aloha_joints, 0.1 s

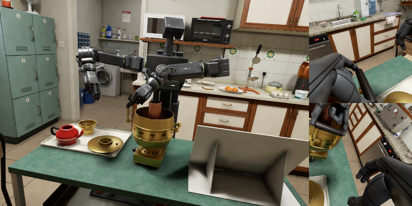R joints 109 63 -104 94 106 -56 -13, 563 -283 285, 0 0 -100, 77 64 0, 36, tips 13 15 104, 20 64 105, 6 64 105, -8 34 55, -18 33 50. L joints 102 19 -102 97 63 -42 98, 546 -111 271, -7 -55 -83, -99 15 -1, 49, tips 12 2 105, 12 -81 106, 5 -38 53, -9 -36 47, -18 -35 43. Torso joints 701. Base. Camera 1371 96 532, -95 -12 -29, -15 99 8
[1.774, 0.335, -1.786, 1.701, 1.108, -0.737, 1.714, 0.60, 0.012, 0.002, 0.105, 0.012, -0.081, 0.106, 0.005, -0.038, 0.053, -0.009, -0.036, 0.047, -0.018, -0.035, 0.043, 1.898, 1.107, -1.813, 1.638, 1.847, -0.980, -0.219, 0.45, 0.013, 0.015, 0.104, 0.020, 0.064, 0.105, 0.006, 0.064, 0.105, -0.008, 0.034, 0.055, -0.018, 0.033, 0.050, 0.701, 0.000, 0.000, 0.000]

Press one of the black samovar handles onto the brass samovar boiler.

[1.744, 0.335, -1.794, 1.701, 1.065, -0.729, 1.732, 0.42, 0.013, -0.021, 0.106, 0.013, -0.061, 0.107, 0.005, -0.038, 0.053, -0.009, -0.036, 0.047, -0.018, -0.035, 0.043, 1.898, 1.106, -1.813, 1.637, 1.847, -0.980, -0.220, 0.45, 0.013, 0.015, 0.105, 0.020, 0.064, 0.105, 0.006, 0.064, 0.105, -0.008, 0.034, 0.055, -0.018, 0.033, 0.050, 0.701, 0.000, 0.000, 0.000]
